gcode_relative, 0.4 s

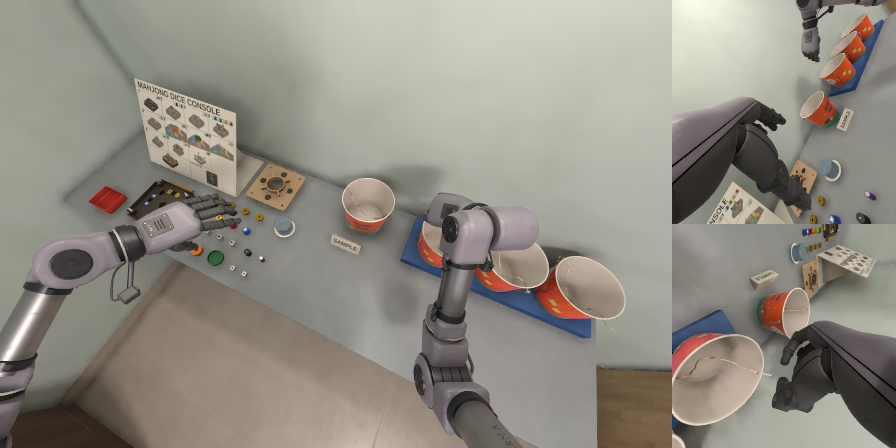R 541 -285 1042, 49 -51 -71, 41 85 -33, 7, tips 15 32 109, 22 64 110, 5 44 74, -11 40 66, -27 37 60. L 469 270 1096, 42 -19 -89, -43 82 -38, 96, tips 15 12 123, 26 -105 124, 5 -106 125, -16 -106 122, -39 -101 104. Base. Head 0 62. Camera 224 0 1596, 47 0 -88, 0 -100 0

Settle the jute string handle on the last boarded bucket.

T1 G91 G1 X39.4 Y17.6 Z-24.9 A-8.7 B-2.0 C7.1 S7.1
T1 M100 (thumb) 0.6 -3.3 -0.4
T1 M100 (index) 0.1 -4.5 -1.0
T1 M100 (little) 0.5 1.1 -0.6
